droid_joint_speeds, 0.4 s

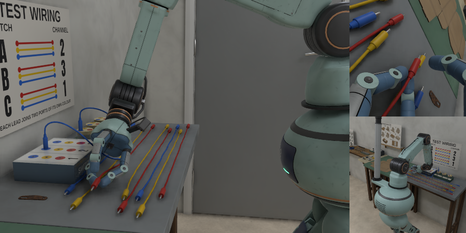R joints -2 53 101 81 59 -98, 465 232 28, 0 85 -53, 86 26 43, 21, tips 0 -8 147, 34 20 146, -7 4 147. Torso joints 278. Base. Camera 224 885 308, 13 -97 -22, -99 -14 0

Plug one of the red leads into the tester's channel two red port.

[0.00, 0.00, 0.00, 0.00, 0.00, 0.00, 0.89, 0.000, 0.000, 0.000, -0.017, -0.011, 0.007, 0.000, 0.000, 0.000, 0.000, 0.000, 0.000, 0.000]
